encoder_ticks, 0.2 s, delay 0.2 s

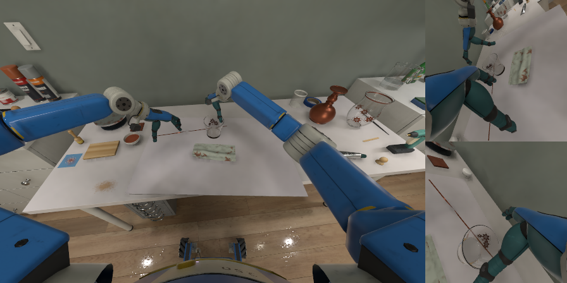R joints 65 23 -43 68 46 -69 22, 721 -4 151, 0 0 -100, 91 41 0, 96, tips 16 -37 107, 21 130 107, 4 130 108. L joints 63 75 -65 106 94 -46 -9, 570 197 157, 0 0 -100, -63 78 0, 96, tips 15 12 123, 21 -104 125, 4 -106 125. Torso joints 553. Base. Head 0 48. Camera 133 2 592, 67 0 -74, 0 -100 0
2790,2311,1556,2818,2571,1264,2302,96,16,-37,107,21,130,107,4,130,108,2760,2899,1306,3259,3116,1522,1951,96,15,12,123,21,-104,125,4,-106,125,553,0,0,2048,2049,2593

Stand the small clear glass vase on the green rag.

2771,2307,1527,2805,2566,1306,2310,96,16,-32,112,21,124,112,4,126,113,2762,2899,1307,3259,3117,1521,1951,96,15,12,123,21,-106,125,4,-107,125,552,0,0,2048,2049,2593
